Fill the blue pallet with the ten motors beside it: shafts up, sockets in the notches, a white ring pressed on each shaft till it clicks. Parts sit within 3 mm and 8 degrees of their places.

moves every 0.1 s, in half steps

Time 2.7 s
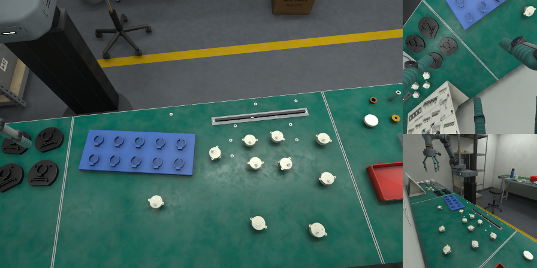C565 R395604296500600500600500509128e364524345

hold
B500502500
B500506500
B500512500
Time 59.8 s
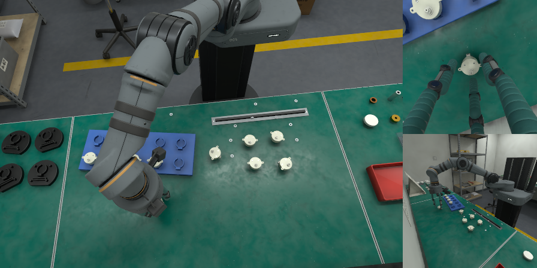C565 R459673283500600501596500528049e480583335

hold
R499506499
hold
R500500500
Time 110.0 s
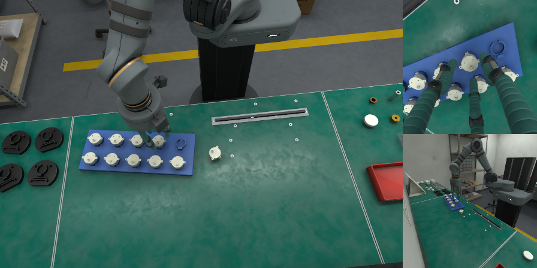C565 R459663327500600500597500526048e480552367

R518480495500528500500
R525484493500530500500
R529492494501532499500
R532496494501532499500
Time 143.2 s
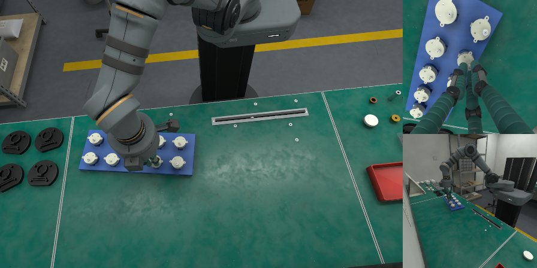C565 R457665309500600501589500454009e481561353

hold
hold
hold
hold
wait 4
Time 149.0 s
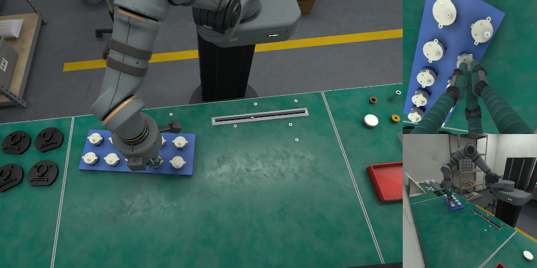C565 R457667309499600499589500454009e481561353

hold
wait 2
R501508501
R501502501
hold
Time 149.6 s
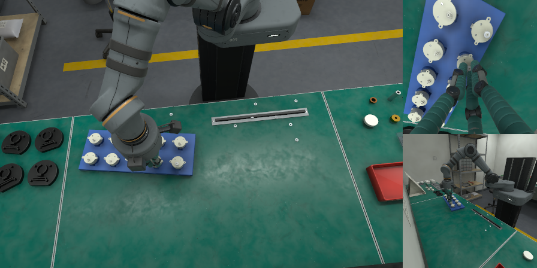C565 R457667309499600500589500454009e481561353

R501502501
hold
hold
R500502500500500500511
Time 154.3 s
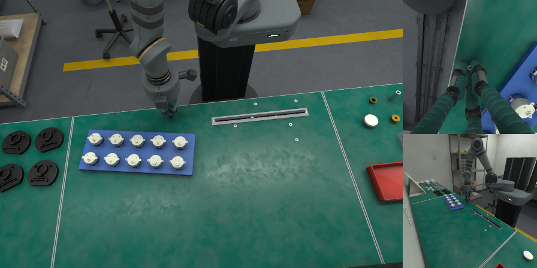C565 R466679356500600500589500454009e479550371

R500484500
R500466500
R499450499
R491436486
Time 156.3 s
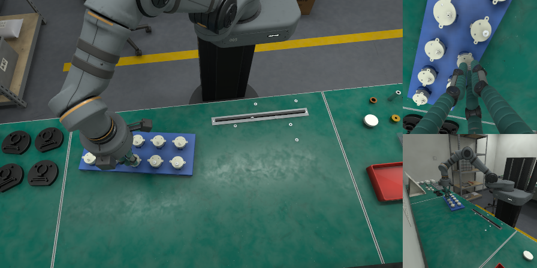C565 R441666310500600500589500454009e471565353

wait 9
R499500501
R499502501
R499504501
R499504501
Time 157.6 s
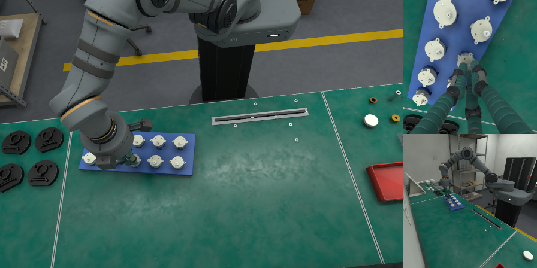C565 R441666310500600500589500454009e471565353

R499504501
hold
hold
hold
hold
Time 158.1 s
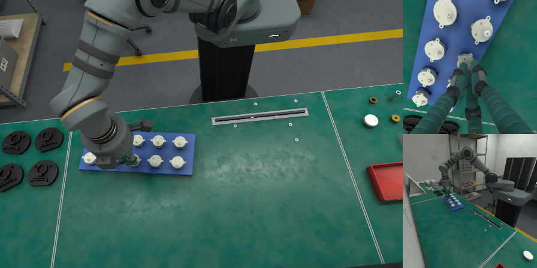C565 R441667310500600500589500454009e471566353

hold
hold
hold
R500504500
R500506500
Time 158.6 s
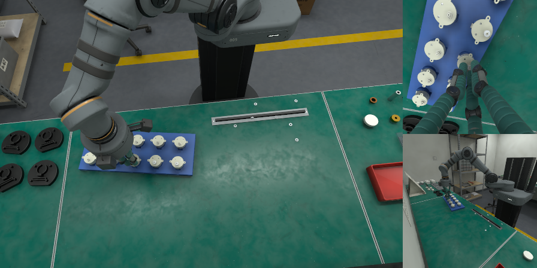C565 R441667310500600500589500454009e471566353

R500508500
R501510501
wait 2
R500506500
R500502500
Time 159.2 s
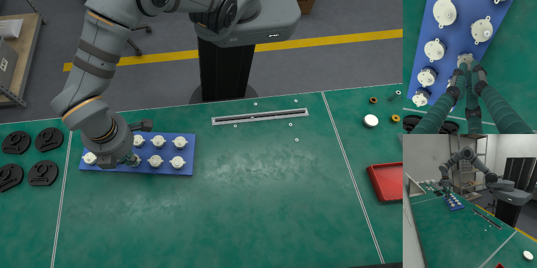C565 R441667310500600500589500454009e471566353

R499498501
R499496501
hold
hold
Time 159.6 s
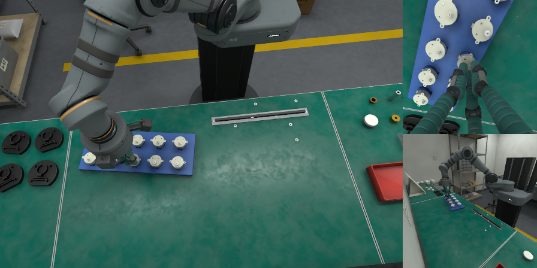C565 R441666311500600500589500454009e471565353

hold
hold
hold
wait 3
R500502500
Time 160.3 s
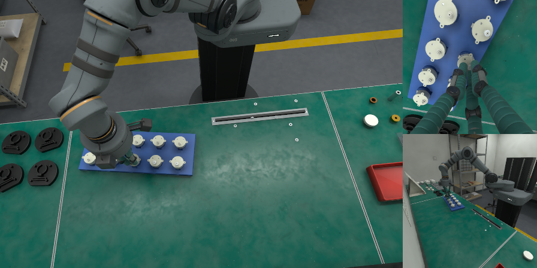C565 R441666311500600500589500454009e471565353

R501504499
hold
hold
hold
R500500500500500500511
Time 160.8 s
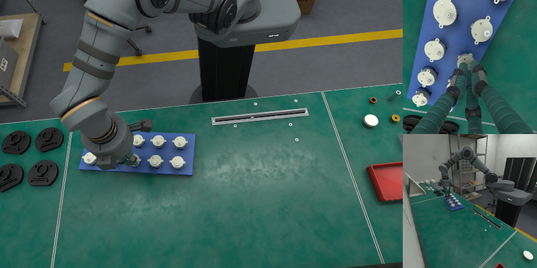C565 R441667310500600500589500454009e471566353

hold
hold
hold
hold
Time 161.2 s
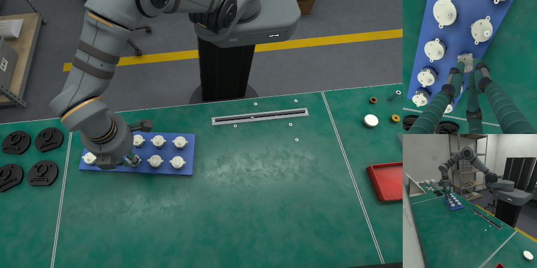C565 R441667310500600500589500454020e471566353

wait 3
R500492500
R503484500
R517478502
R539480505
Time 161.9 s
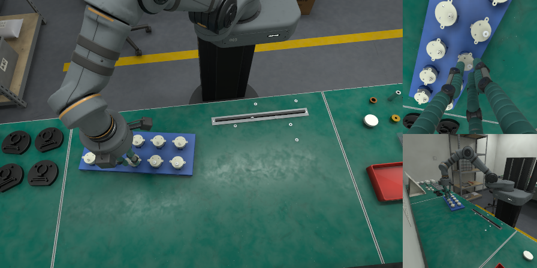C565 R442664311500600500589500454020e472564354

R566490507
R586500512
R596502512
R597498514
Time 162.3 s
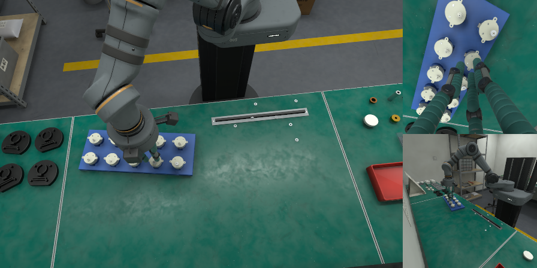C565 R459663313500600500589500454020e483557356

R597498517
R599498515
R600500514
R602500515
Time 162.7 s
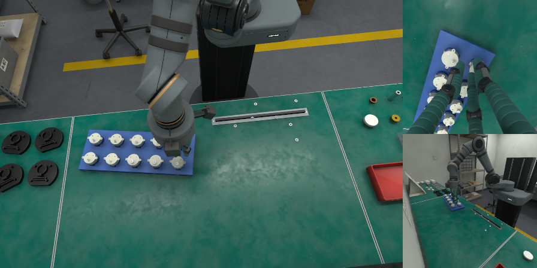C565 R480663316499600500589500454020e497552359

R602502515
R599502515
R596502515
R594500514
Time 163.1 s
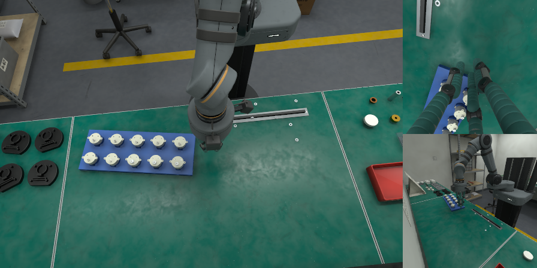C565 R501663319499600500589500454020e509549362

R597500514
R599502512
R600502514
R602502515
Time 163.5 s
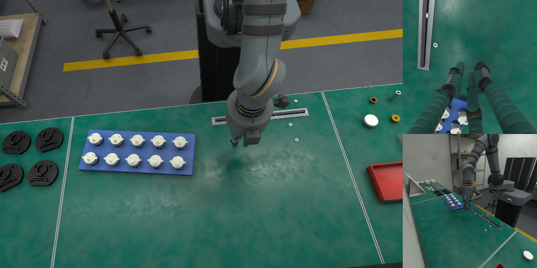C565 R522663322499600500589500454020e522547364

R599500515
R599500515
R599500515
R597498517
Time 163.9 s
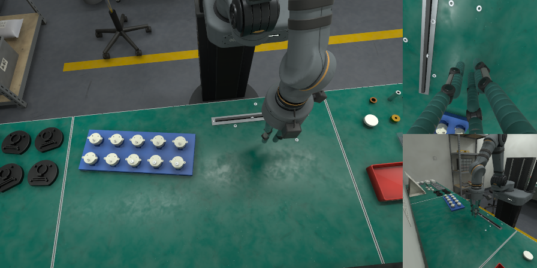C565 R543663326499600500589501454020e535547366

R596498515
R593504515
R576526514
R555548511
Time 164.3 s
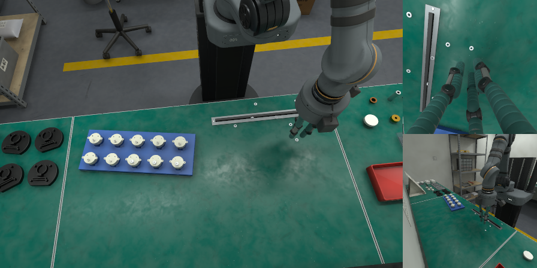C565 R561664329499600500589501454020e547548366

R527558505
R509556502
R500540500
R499524499
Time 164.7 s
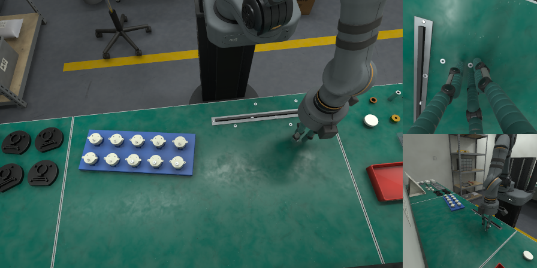C565 R566676330499600501589501454020e553553359

R499510499
hold
hold
hold
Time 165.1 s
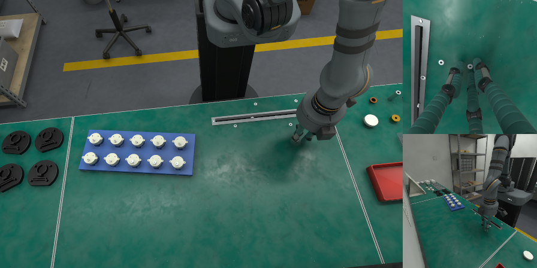C565 R566678330500600500589500454020e553554358

R500502497500500500495
R500506497
R500508500
R500506500
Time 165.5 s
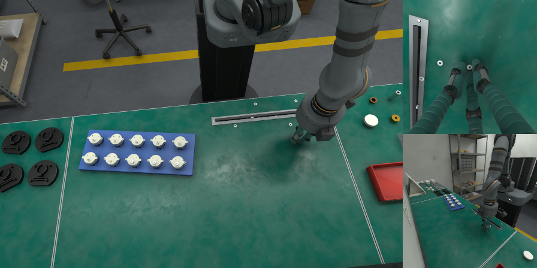C565 R566679330500600500589500454015e553554357

R500504500
hold
hold
R500500500500500500492
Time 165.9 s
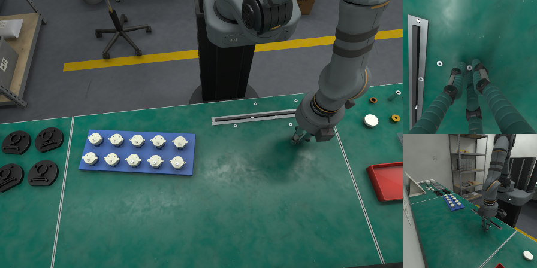C565 R566679330500600500589500454015e554555357

hold
hold
hold
hold
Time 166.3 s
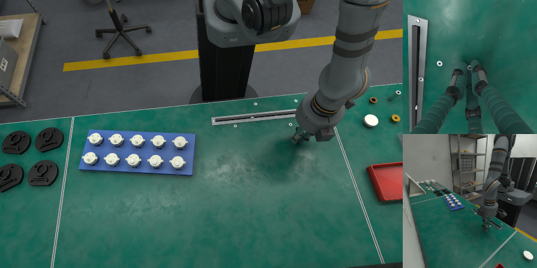C565 R566679330500600500589500454009e554555357

hold
hold
hold
R500490500
R500480500
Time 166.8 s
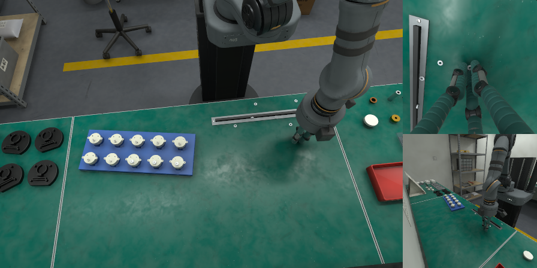C565 R566678330500600500589500454009e553554357

R500462500
R496448502
R480436498
R458438493
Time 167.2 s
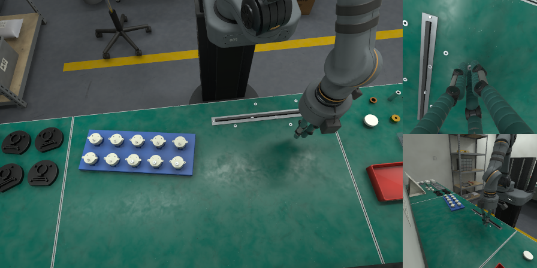C565 R564666329500600500589500454009e549549364

R430456489
R407480487
R396496488
R396502491
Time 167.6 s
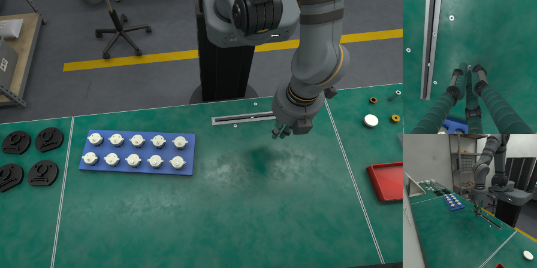C565 R544662327500600500589500454009e536546367

R399502491
R400500486
R398500485
R396500485
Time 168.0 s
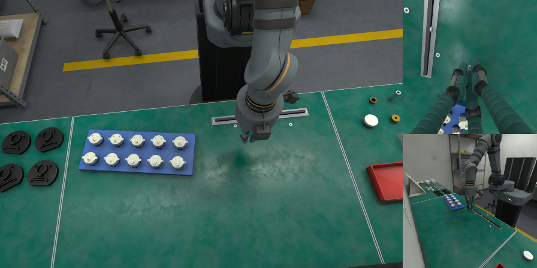C565 R522662324500600500589500454009e524547366

R397498487
R400498486
R401500488
R400500489
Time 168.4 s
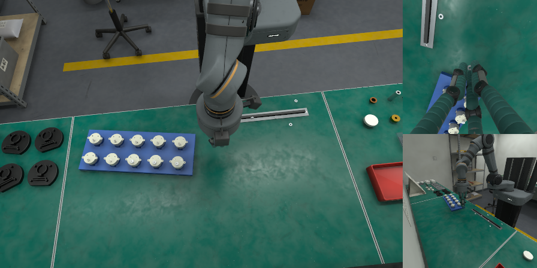C565 R504662321500600500589500455009e511548363

R399500488
R399498488
R399498488
R399500488
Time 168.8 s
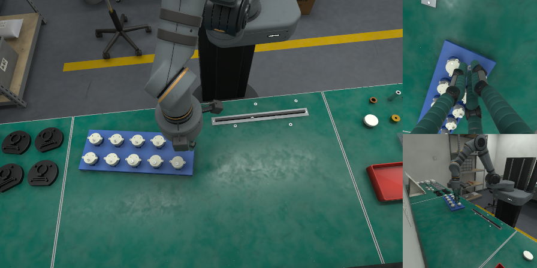C565 R479662318500600501589500454009e498551361

R396500488
R394500487
R396498485
R398498485
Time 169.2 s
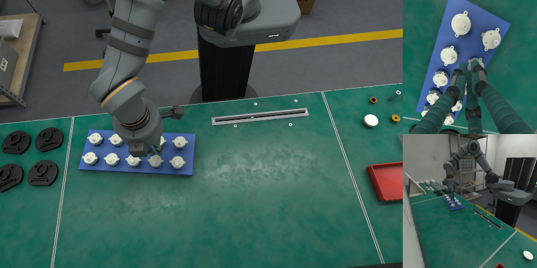C565 R457661315501600501589500454009e484556358

R399500488
R397502489
R400502489
R406502489
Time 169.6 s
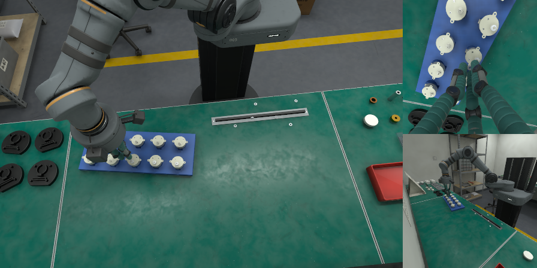C565 R435662313501600501589500454009e470564356

R421508489
R439514491
R466516494
R486516498
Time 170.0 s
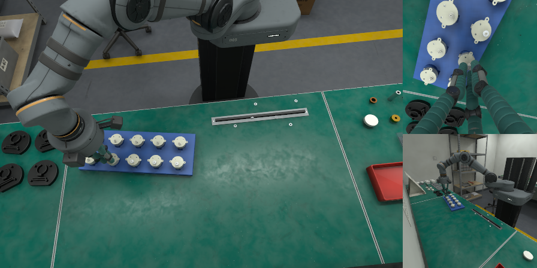C565 R424665311501600501589500454009e461572354

hold
hold
hold
hold
hold
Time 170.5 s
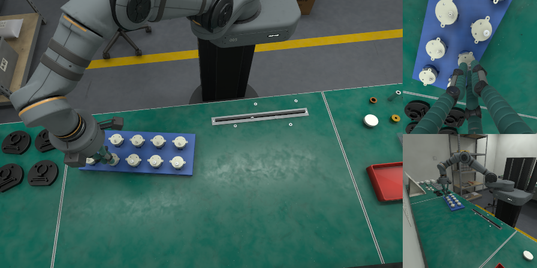C565 R424665311500600500589500454009e461573354

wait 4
R501502499
R503504500
R503506500
hold
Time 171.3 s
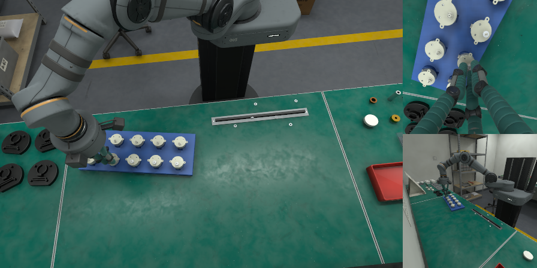C565 R425666311500600500589500454009e461573354

R500504500
R500506500
hold
hold
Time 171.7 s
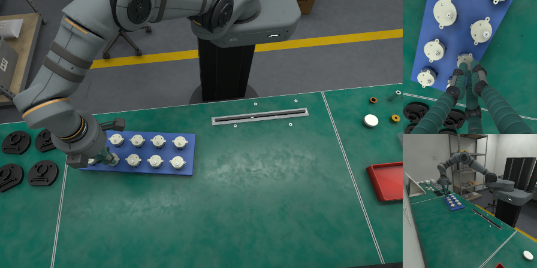C565 R425667311500600500589500454009e461573353

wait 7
R500504500
R500506500
R501508499
R501510499
R501512499
hold
hold
R501506499
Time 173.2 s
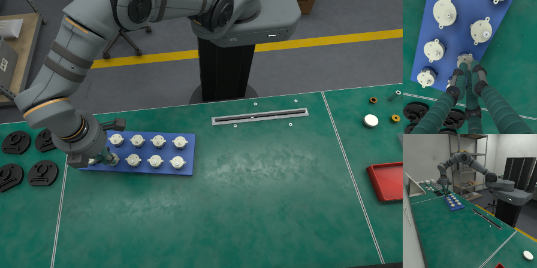C565 R425667311499600500589500454009e461573353

R501502499
R501498499
hold
R500498500
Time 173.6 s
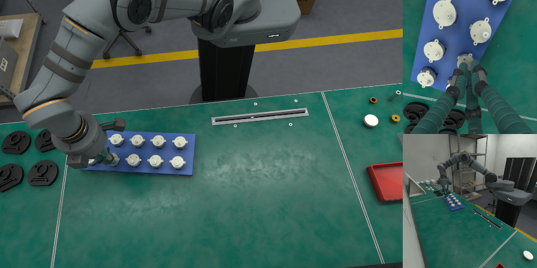C565 R425667311500600500589500454009e461573353

hold
hold
hold
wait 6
R500502500
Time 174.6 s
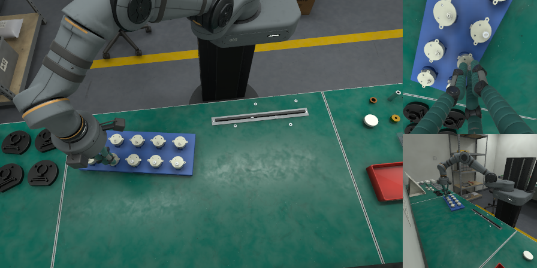C565 R425666311500600500589500454009e461573353

hold
hold
hold
R500500500500500500510
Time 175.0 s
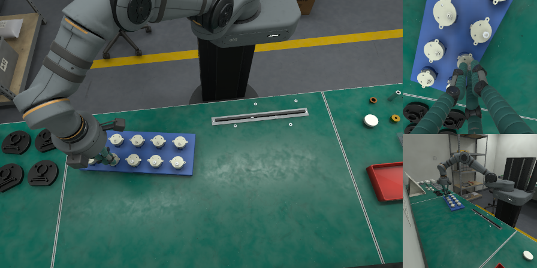C565 R425667311500600500589500454009e461573353

hold
hold
hold
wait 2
R500492500
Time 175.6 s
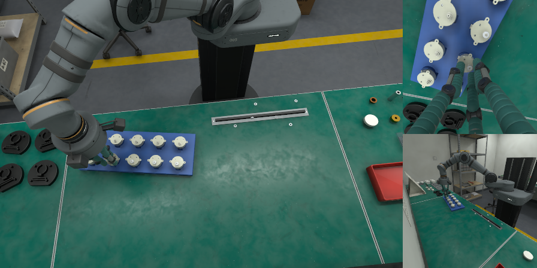C565 R425667311500600500589500454019e461573353

R504484501
R522480506
R545482510
R567486514
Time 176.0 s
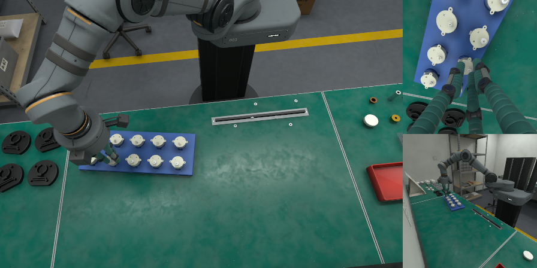C565 R429663312500600500589500454019e464568355

R586494517
R598500519
R600500519
R599500521
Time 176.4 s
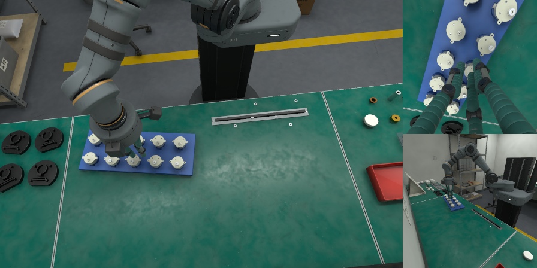C565 R449662316499600500589500454019e478558358

R599500521
R601502522
R601504525
R599502526e552478519
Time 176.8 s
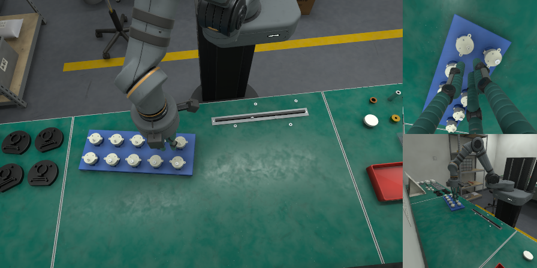C565 R470663321499600500589501454019e492551362

R598502525
R598502522
R600502519
R602500521
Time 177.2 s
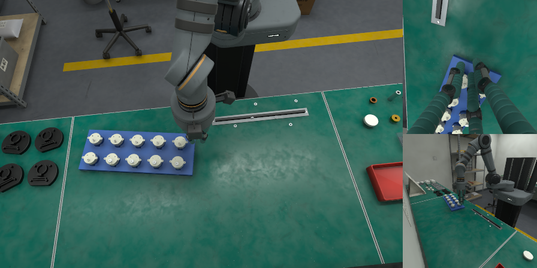C565 R491663326499600500589501454019e504547366

R601500522
R598500522
R598500522
R598500522
